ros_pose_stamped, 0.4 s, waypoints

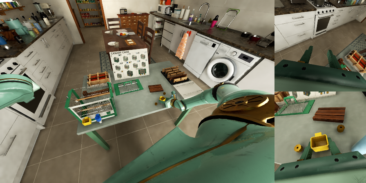R 415 -517 19, 82 4 -57, 5 -100 0, 48. L 623 257 374, 71 41 -57, 50 -86 1, 50. Base. Head -33 47. Camera 103 -43 696, 57 -36 -74, -54 -84 0
right_pose: {position: {x: 0.4148, y: -0.5174, z: 0.0188}, orientation: {x: -0.885, y: -0.023, z: -0.464, w: 0.010}}
right_gripper: {position: 0.0476}
left_pose: {position: {x: 0.6233, y: 0.2573, z: 0.3739}, orientation: {x: -0.855, y: -0.232, z: -0.449, w: 0.117}}
left_gripper: {position: 0.0497}
base: {forward: 0.0000, left: 0.0000, turn_left: 0.000}
head: {pan: -0.568, tilt: 0.827}

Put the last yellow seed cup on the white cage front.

right_pose: {position: {x: 0.4144, y: -0.5173, z: 0.0389}, orientation: {x: -0.885, y: -0.023, z: -0.465, w: 0.010}}
right_gripper: {position: 0.0376}
base: {forward: -0.0003, left: -0.0001, turn_left: 0.000}
